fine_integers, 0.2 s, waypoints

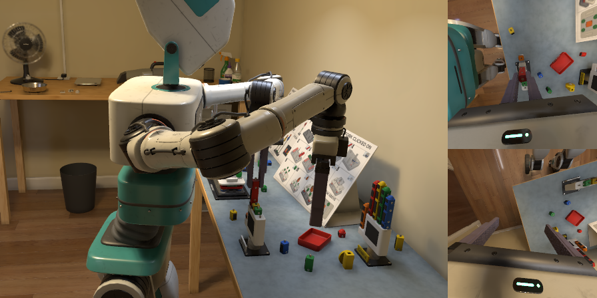R 430 -280 1117, 0 0 -100, 19 98 0, 128. L 309 22 1037, 0 0 -100, 98 22 0, 21. Base. Camera 242 -1217 1553, -2 95 -32, 100 4 5
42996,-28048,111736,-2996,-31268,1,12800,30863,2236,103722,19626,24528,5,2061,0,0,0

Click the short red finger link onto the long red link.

42989,-28075,111691,-3000,-31265,-4,12800,30825,2179,103723,19648,24553,-54,3561,-9,-3,-1
